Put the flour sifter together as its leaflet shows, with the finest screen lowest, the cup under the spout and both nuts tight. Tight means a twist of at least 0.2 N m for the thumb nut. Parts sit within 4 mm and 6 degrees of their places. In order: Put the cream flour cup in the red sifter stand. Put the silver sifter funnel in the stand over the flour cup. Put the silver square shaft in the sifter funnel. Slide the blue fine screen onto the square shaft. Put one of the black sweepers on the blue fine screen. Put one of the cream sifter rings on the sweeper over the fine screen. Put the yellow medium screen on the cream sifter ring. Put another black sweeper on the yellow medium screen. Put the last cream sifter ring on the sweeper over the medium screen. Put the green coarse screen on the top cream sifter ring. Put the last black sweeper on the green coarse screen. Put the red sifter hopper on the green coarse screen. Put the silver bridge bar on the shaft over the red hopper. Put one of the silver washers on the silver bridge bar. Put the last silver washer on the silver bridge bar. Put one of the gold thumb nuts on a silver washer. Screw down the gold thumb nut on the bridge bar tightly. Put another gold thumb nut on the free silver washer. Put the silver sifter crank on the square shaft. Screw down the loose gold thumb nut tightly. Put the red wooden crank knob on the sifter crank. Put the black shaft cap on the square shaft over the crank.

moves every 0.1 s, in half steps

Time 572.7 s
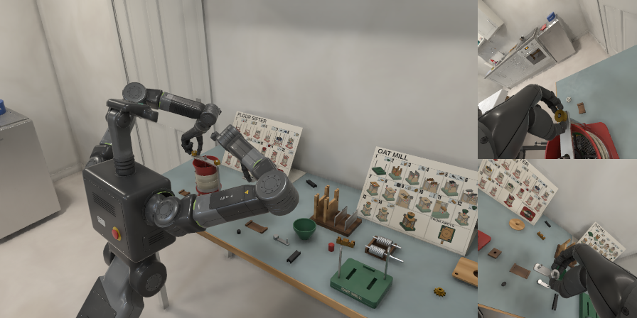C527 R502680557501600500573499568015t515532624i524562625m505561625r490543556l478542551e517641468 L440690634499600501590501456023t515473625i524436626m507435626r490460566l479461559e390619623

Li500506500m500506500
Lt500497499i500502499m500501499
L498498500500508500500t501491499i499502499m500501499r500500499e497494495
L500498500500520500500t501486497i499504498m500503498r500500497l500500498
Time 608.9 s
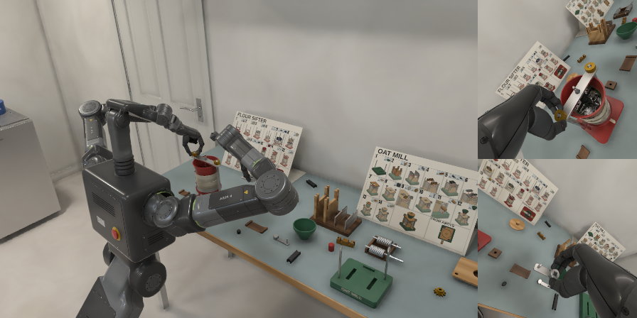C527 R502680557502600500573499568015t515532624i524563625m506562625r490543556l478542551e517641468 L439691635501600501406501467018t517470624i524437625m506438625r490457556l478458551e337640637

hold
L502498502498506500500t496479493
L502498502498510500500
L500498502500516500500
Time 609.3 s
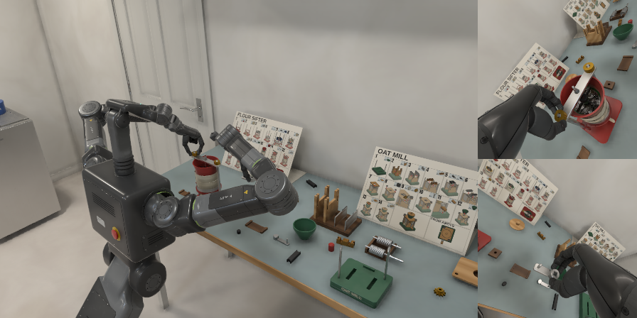C527 R502680557502600500573499568015t515532624i524563625m506562625r490543556l478542551e517641468 L439690635502600500404502471018t516471624i524437625m506438625r490457556l478458551e337641637

L500498502500522500500
L502498502498524502500
L502498500498522500500
L500498500500518500500
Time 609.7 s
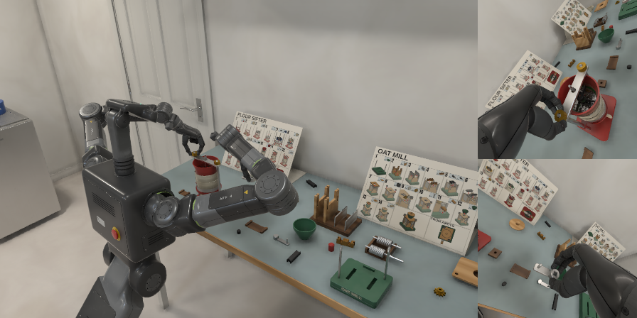C527 R502680557502600500573499568015t515532624i524563625m506562625r490543556l478542551e517641468 L440691635501600500401501486018t516471624i524437625m506438625r490457556l478458551e337643638

L500498502500514500500
hold
hold
Lt495479492m500509496
hold
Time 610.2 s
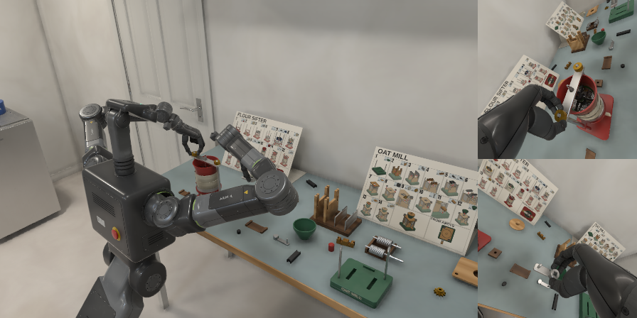C527 R502680557502600500573499568015t515532624i524563625m506562625r490543556l478542551e517641468 L439690635501600500400501492018t516471624i524437625m506438625r490457556l478458551e336644638

Rt500510497i499492497
L502498500498504500500
L502498500498508502500
L500498500500514502500
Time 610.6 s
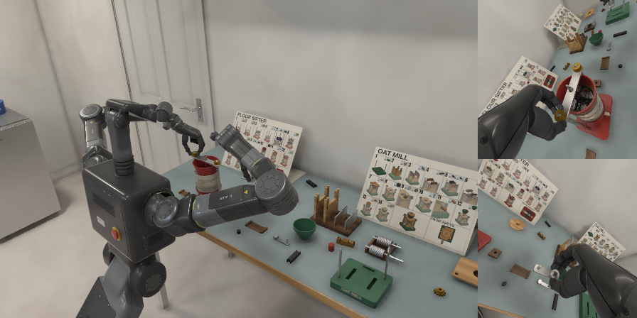C527 R502680557502600500573499568015t514532624i524561625m506561625r490543556l478542551e517641468 L439691635501600500400501496018t516471624i524437625m506438625r490457556l478458551e337644638

L500498500500520500500e504500501
L500498500498524500500
L500498500498524500500
Rt502511497i498494498m500496499 L502498500500522502500t494479493
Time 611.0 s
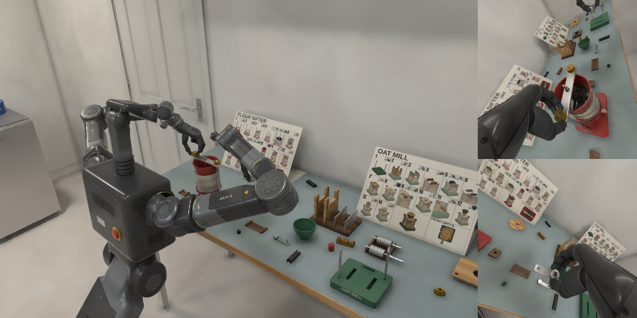C527 R502680557502600500573499568015t514532624i524561625m506561625r490543556l478542551e517641468 L439691635501600500401502512018t516470624i524437625m506437625r490457556l478458551e337645639

L502498500500518502500
L500498500500512500500
L500498500
hold
hold
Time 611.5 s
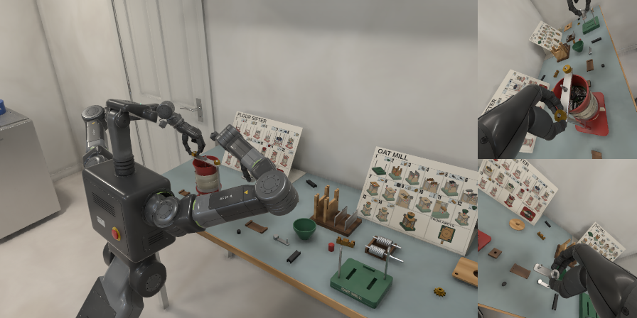C527 R502680557502600500573499568015t515532624i524562625m506561625r490543556l478542551e517641468 L439691635501600500402501519018t516470624i524437625m506437625r490457556l478458551e338646639

L500498500498506502500
L500498500500512502500
L500498500500518500500
L500498500500522500500
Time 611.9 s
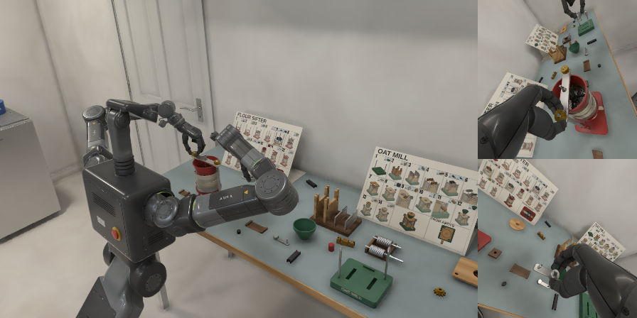C527 R502680557502600500573499568015t515532624i524562625m506561625r490543556l478542551e517641468 L440691635501600500403501526018t516470624i524437625m506437625r490457556l478458551e339647640

L500498500498524500500
L500498500500524500500
L500498500500520500500
L500498500500514502500t493479492
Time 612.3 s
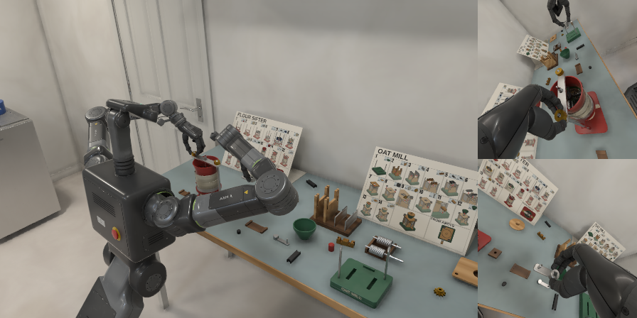C527 R502680557502600500573499568015t515532624i524562625m506561625r490543556l478542551e517641468 L440690635501600500409501540018t516470624i524436625m506437625r490457556l478458551e341648641

L500498498498508502500
hold
L500498498500502500500
hold
hold
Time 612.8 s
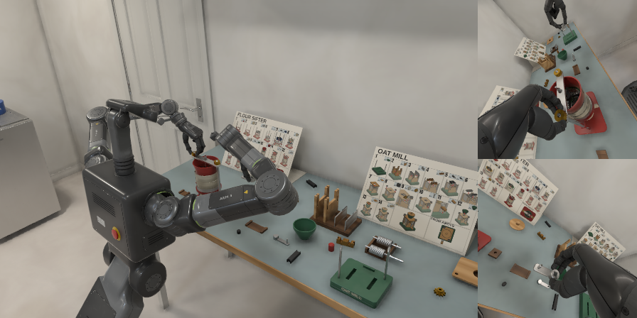C527 R502680557502600500573499568015t515532624i524562625m506561625r490543556l478542551e517641468 L440691635501600499410501543018t516470624i524436625m506437625r490457556l478458551e342648641

hold
L500498500500506500500
L500498498500512500500
L500498498500518500500e512496502
L500498498500524500500t492479493i498510497
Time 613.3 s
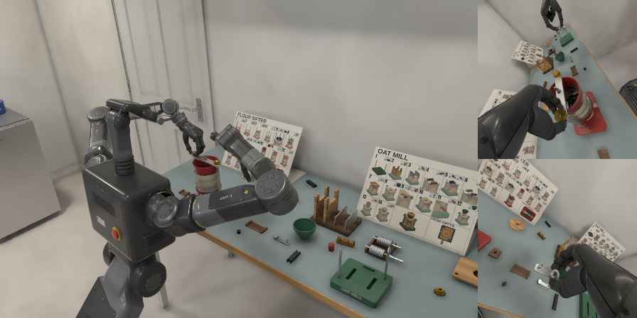C527 R502680557502600500573499568015t515532624i524562625m506561625r490543556l478542551e517641468 L440691635501600499413501549018t516470624i524436625m506437625r490457556l478458551e343648642

L500498498500526500500
L500498498500526500500
L500498500500526500500
L500498498500524500500
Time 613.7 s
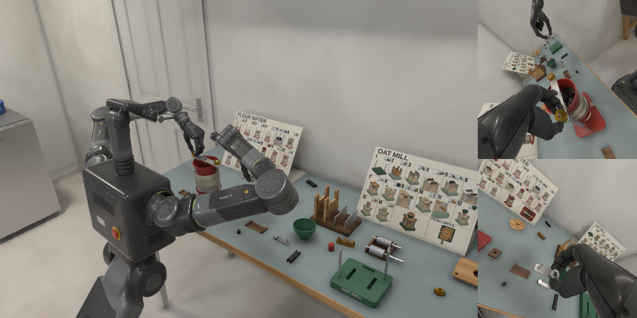C527 R502680557502600500573499568015t515532624i524562625m506561625r490543556l478542551e517641468 L440691635501600499423501564017t509469624i523436625m506438625r490457556l478458551e347649643

L498498498500520500500t501481494i499511497m500508497
L496498497500516502500t507485495i498512496
L494498497t509486496i498512496
Lt510485496
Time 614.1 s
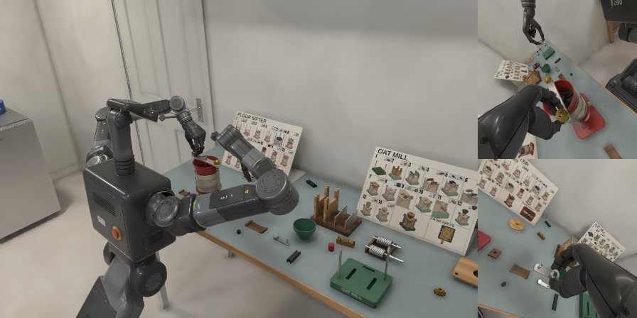C527 R502680557501600500573499568015t515532624i524562625m506561625r490543556l478542551e517641468 L441691636500600499430501572013t506466623i523436625m506440624r490457556l478458551e350649643

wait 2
Lt505492498i499507498m500503499
Lt499500500i500501500m500501500
Lt500501500i500499500m500499500
Lt500502500i500498500m500498500
Lt501502500i500498500m500498500
Lt501503500i500498500m500497500
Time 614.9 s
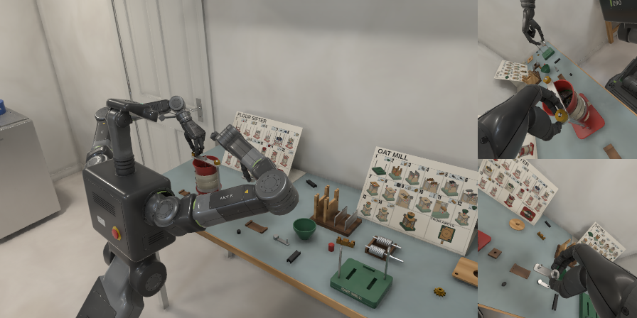C527 R502680557502600500573499568015t515532624i524562625m506561625r490543556l478542551e517641468 L440690636500600499431501572019t505469623i523433625m506437625r490457556l478458551e350649643

Lt505508501i500494500m500492500r500501504l500501503
Lt507508501m500491500
Lt507506501i500497500r500502507l501502506
Lt505502501m500498500r500500504l500501503
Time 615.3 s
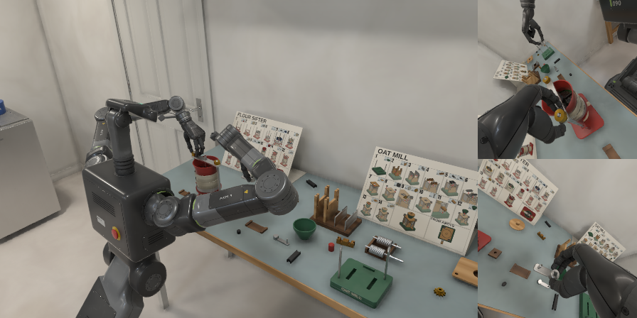C527 R502680557502600500573499568015t515532624i524562625m506561625r490543556l478542551e517641468 L440691635500600499431501572034t512477624i523428625m506428625r490459561l478460555e350649643

Li500501500r500499504l500500503
Lt502500500r500500502l500500502
Lr500500502
hold
Lr500501501l500500501
Rt503511497m500495498 Lr500501501
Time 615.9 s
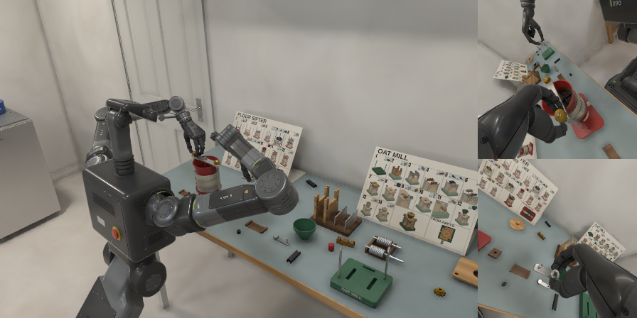C527 R502680557502600500573499568015t515532624i524562625m506561625r490543556l478542551e517641468 L440691635500600499430501572033t515477624i523429625m506429625r490459565l478460558e350649643

hold
Lr500501501l501501501
L500498498
hold
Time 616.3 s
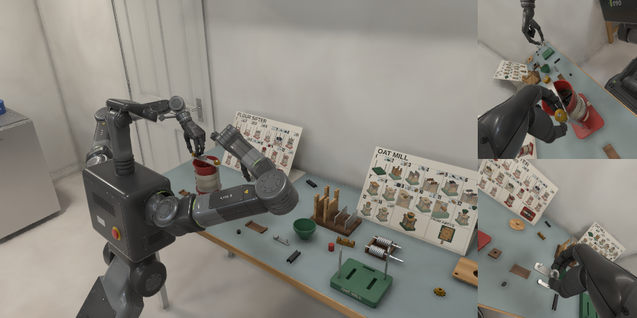C527 R502680557502600500573499568015t516532624i524562625m506561625r490543556l478542551e517641468 L440691635500600499430501572033t515477624i523429625m506429625r490460566l479461559e350649643

Rt500511497m500496498
L498498498
hold
L498498498500498500500
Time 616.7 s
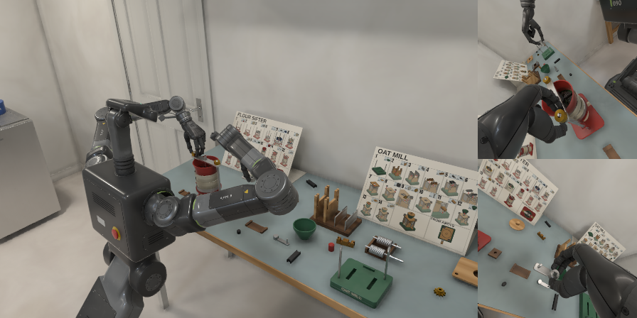C527 R502680557502600500573499568015t516532624i524562625m506561625r490543556l478542551e517641468 L440691635500600499430501572033t515477624i523429625m506429625r490460566l479461559e350649643

L498498498500490500500
L498498498500478500500
L498496500500464498500e469490491
L498496500500452498500
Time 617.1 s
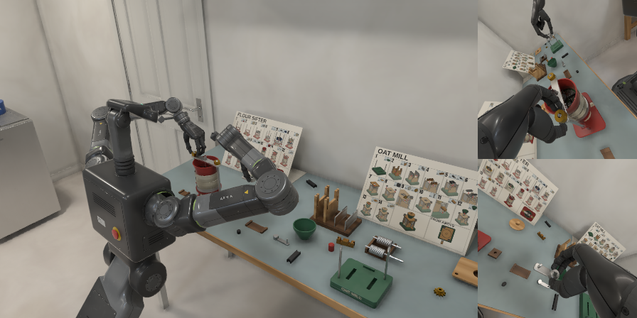C527 R502680557501600499573499568015t516532624i524562625m506561625r490543556l478542551e517642468 L440691635500600499418501557033t515477624i523429625m506429625r490460566l479461559e346648642

L498498498500440500500
L498498498500428500500
L498498498500422500500e462476484
L498496498500424498500
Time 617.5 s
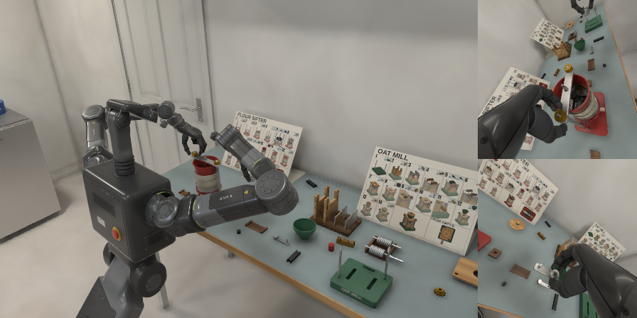C527 R502680557502600500573499568015t516532624i524562625m506561625r490543556l478542551e517642468 L440691635501600499400501509033t515477624i523429625m506429625r490460566l479461559e338645639

L500496498500432498500
L500500498500442500500
L500498498500456500500e504474490
L500498498500470500500
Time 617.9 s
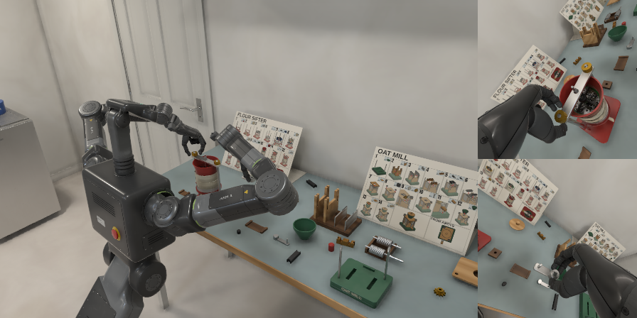C527 R502680557502600500573499568015t516532624i524562625m506561625r490543556l478542551e517641468 L440691635502600500404501472033t515477624i523429625m506429625r490460566l479461559e337640637

L498498498500484500500
hold
Rt499511497m500497499
L500498500
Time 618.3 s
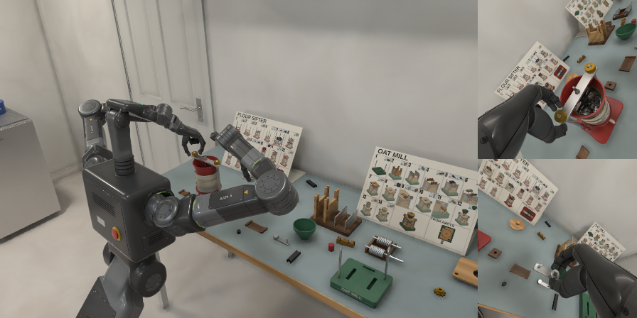C527 R502680557502600500573499568015t515532624i524562625m505561625r490543556l478542551e517641468 L440691635501600500405501468033t515477624i523429625m506429625r490460566l479461559e337639637

hold
hold
L500500498
hold
L498500500
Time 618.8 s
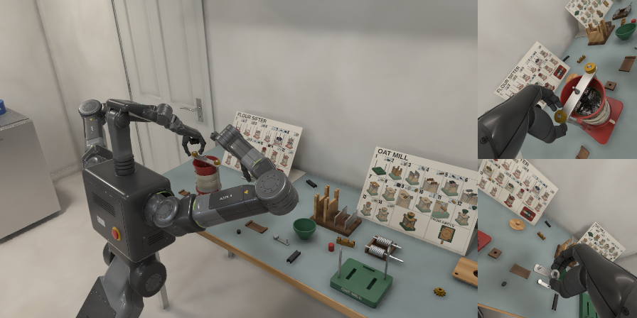C527 R502680557502600500573499568015t514532624i524562625m505562625r490543556l478542551e517641468 L440691635501600500405501468033t515477624i523429625m506429625r490460566l479461559e338639637

hold
Rt502511497m500495498
hold
Lt500498500i500502500m500502500
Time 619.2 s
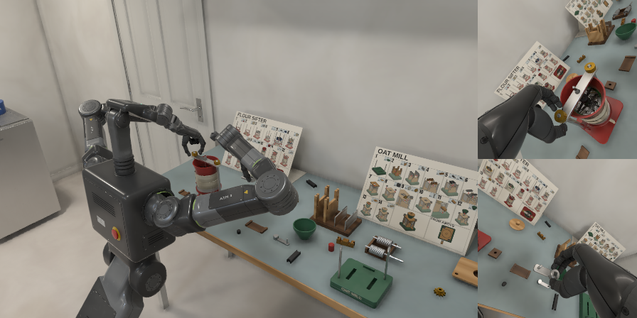C527 R502680557502600500573499568015t514532624i524562625m505561625r490543556l478542551e517641468 L440691635501600500405501468033t515477624i523429625m506429625r490460566l479461559e337639637

Lt500496500i500505500m500505500
Lt500496500
Lt500496500i500505500m500505500
Lt500496500i500505500m500505500
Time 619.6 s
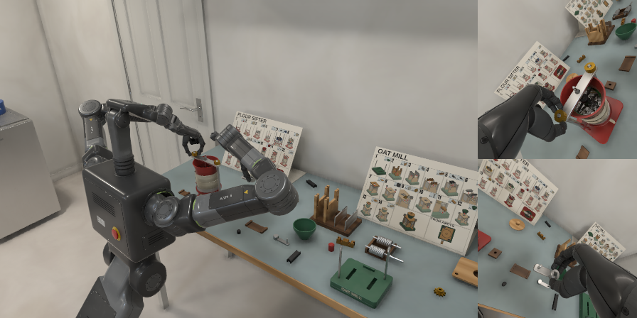C527 R502680557502600500573499568015t514532624i524562625m505561625r490543556l478542551e517641468 L440691635501600500405501468025t515474624i523434625m506434625r490460566l479461559e337639637

Lt500501500i500505500m500505500
Li500501500m500505500
Lt500495499i500502499m500501499
Lt501485497i499506498m500504498r500499498l500500498
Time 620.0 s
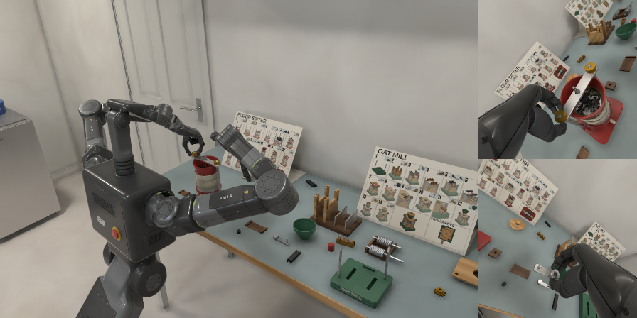C527 R502680557502600500573499568015t514532624i524562625m505561625r490543556l478542551e517641468 L440691635501600500405501468023t515474624i524436626m506437626r490460566l479461559e337639637

Lt502480494i499509497m500507496r500500497
Lt502485496i499507498m500506497l501500497
Lt502486496i499509498m500508497r500500497
Lr500500497l501499497
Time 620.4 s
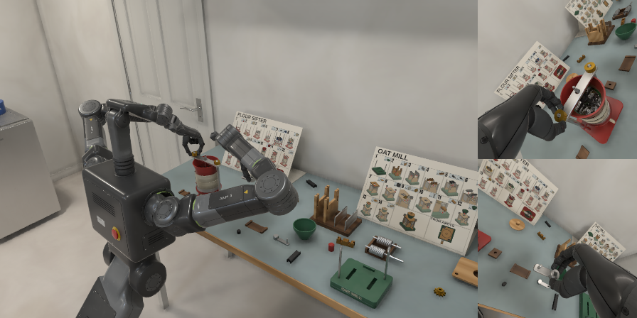C527 R502680557502600500573499568015t514532624i524562625m505561625r490543556l478542551e517641468 L440691635501600500405501468019t515472624i524437625m506437625r490460562l479461556e337639637

L500498498500504500500r500500497
L500498498500508500500m499507497r500500497l500500498
L500498498500512500500t502485496r500500497l500500498
L500498498500516500500
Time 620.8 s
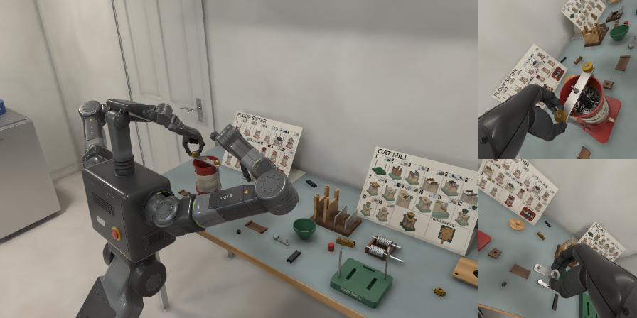C527 R502680557502600500573499568015t514532624i524562625m505561625r490543556l478542551e517641468 L440691635501600500403501474019t515472624i524438626m506438625r490460559l479460553e337640637

L500498498500520500500
L500498498500520500500t501484495i498508497r500499498l500499498
L500498498500516500500t501483495
L500498498500510500500t500483495
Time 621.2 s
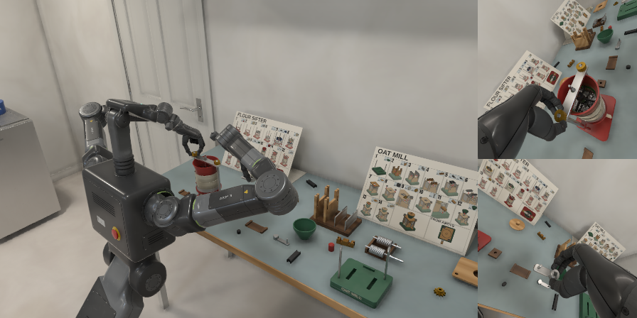C527 R502680557502600500573499568015t514532624i524562625m505561625r490543556l478542551e517641468 L440691635501600499401501486019t517472624i524437625m505439624r491459557l479459551e337642638

L501498496500506500500t500481495i498510497m501507498r499499499l500499499
Lt499479493i498511496m501508497
Lr499498499
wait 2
L501498496500504500500
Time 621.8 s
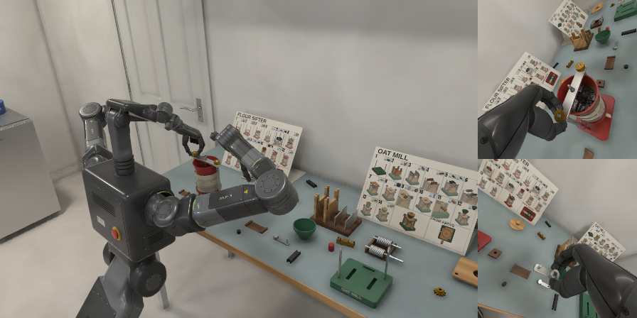C527 R502680557502600500573499568015t514532624i524562625m505561625r490543556l478542551e517641468 L440691635501600499401501488018t517471624i523437625m506438625r490457556l478458551e337642638

L501498496500508500500
L501498496500514500500
L501498496500518498500t498479493i499511497
L501498494500520500500
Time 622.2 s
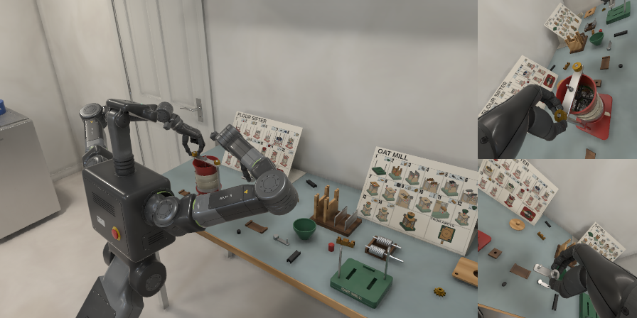C527 R502680557502600500573499568015t514532624i524562625m505561625r490543556l478542551e517641468 L440691635501600500400501496018t518471624i523437625m506439625r490457556l478458551e337644638

Rt503511497 L499496494500520500500
L501496492500518500500t495480493
L501498492500512500500e502496500
L499498492500508500500
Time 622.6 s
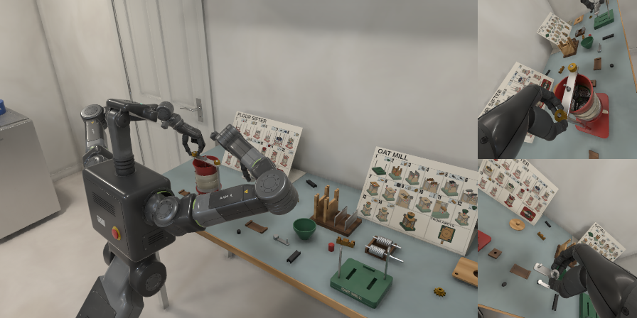C527 R502680557502600499573499568015t516532624i524562625m505561625r490543556l478542551e517641468 L440691635501600499400501507018t519471624i524437626m506439625r490457556l478458551e337644639

hold
Lt493480493m500506497
hold
Rt500511497
L501498492500504502500t492480493
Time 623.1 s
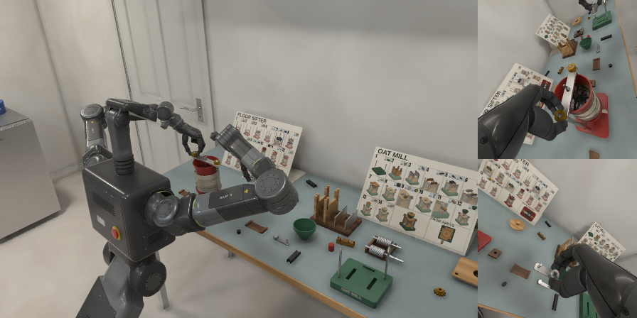C527 R502680557502600499573499568015t516532624i524562625m505561625r490543556l478542551e517641468 L440691635502600499400502508018t518471624i524437626m506439625r490457556l478458551e337644639

L501498492500508502500
L499498492500512500500
L499498492500516500500
L499498492500520500500
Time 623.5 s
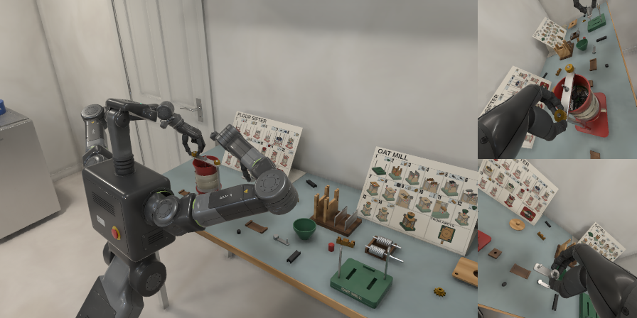C527 R502680557502600500573499568015t515532624i524562625m505561625r490543556l478542551e517641468 L440691635501600499401501515018t517471624i524437626m506439625r490457556l478458551e338645639

L500498490500522500500t492480493
L500498490500520500500
L500498490500516502500
L500498490500512502500
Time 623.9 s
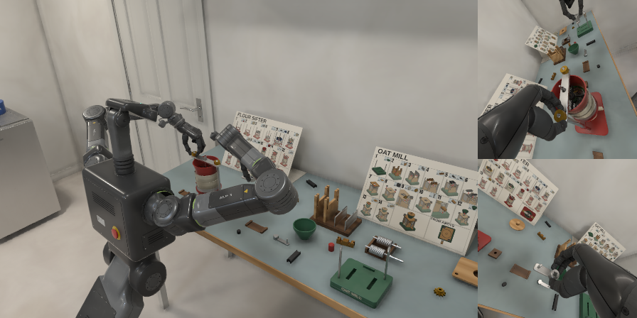C527 R502680557502600499573499568015t515532624i524562625m505561625r490543556l478542551e517641468 L440691635501600499404501527018t517471624i524438625m506438625r490457556l478458551e339646640

Lt491480493
hold
hold
L499498492500506500500
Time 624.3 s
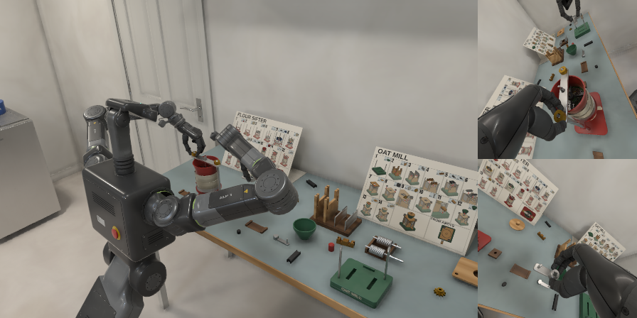C527 R502680557502600500573499568015t515532624i524562625m505561625r490543556l478542551e517641468 L440691635501600499404501528018t516471624i524438625m505438625r490457556l478458551e339646640

L499498492500510500500
L499498492500516500500
L499498492500520500500
L499498492500522500500
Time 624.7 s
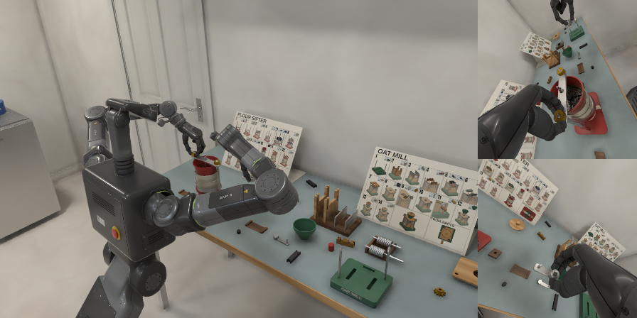C527 R502680557502600499573499568015t515532624i524562625m505561625r490543556l478542551e517641468 L440691635501600499407501536018t515471624i524438625m505438625r490457556l478458551e340647641

L499498492500522502500
L499498492500518502500
L503498496500514500500i499506498m500509497
L502498498
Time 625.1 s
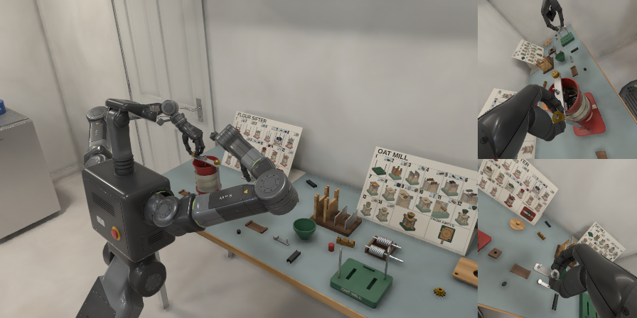C527 R502680557502600500573499568015t515532624i524562625m505561625r490543556l478542551e517641468 L439691634501600499412501547017t513471624i523441625m506437625r490457556l478458551e342648641

hold
hold
L502498498502506500500
L502498498502510500500
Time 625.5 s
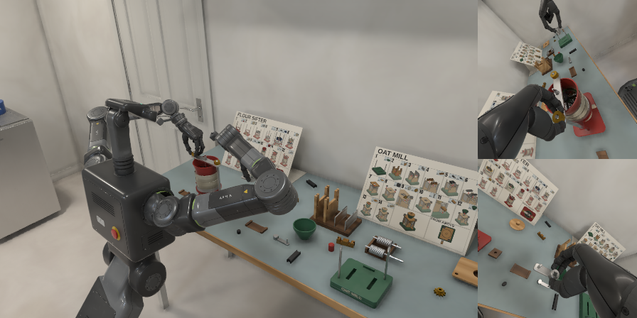C527 R501680557502600500573499568015t515532624i524562625m505561625r490543556l478542551e517641468 L439691634501600499413501550017t514471624i523441625m506437625r490457556l478458551e343648642

L504498499500514500500e512494500
L504498499500518500500t495479493i499505498
L504498499500520500500
L504498499500522500500
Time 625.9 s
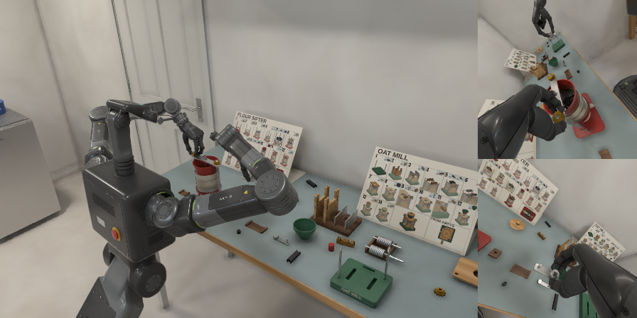C527 R501680557502600500573499568015t515532624i524562625m505561625r490543556l478542551e517642468 L439691634501600499420501559017t516472624i523441624m506437625r490457556l478458551e345648642

Rt500511497m501497499 L504498499500518500500
L502498498502514500500
hold
hold
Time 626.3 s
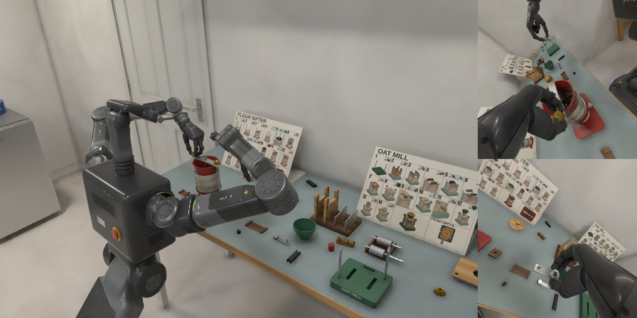C527 R502680557502600500573499568015t515532624i524562625m506562625r490543556l478542551e517642468 L439691634501600499424501565017t517471624i523440625m506437625r490457556l478458551e347648642

Lt494484495i500504499m500507498
Lt497495498i500501499m500502499
Lt500501500i500499500m500499500
Lt499501500i500499500
L502498498t499501500i500498500m500498500
Rm500495498 Lt498502500i500497500m500497500
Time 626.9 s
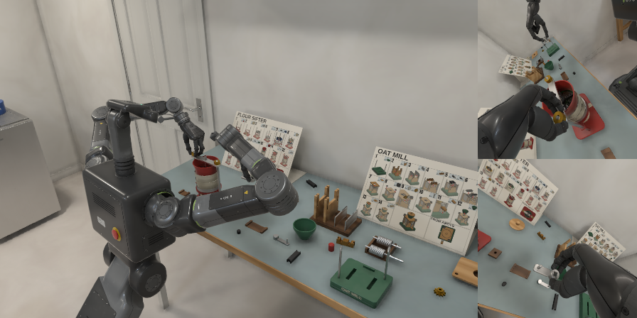C527 R502680557502600500573499568015t515532624i524562625m506562625r490543556l478542551e517642468 L440691634501600499424501566021t519474625i524439625m505436625r490457556l478458551e347648642

Lt498505500i500492501m500494500r500501501l500501501
Lt497507500i500491501m501493500r500503503
Lt496506500i500492501r500502506l500501504
Lt498501500r500501504l500501504
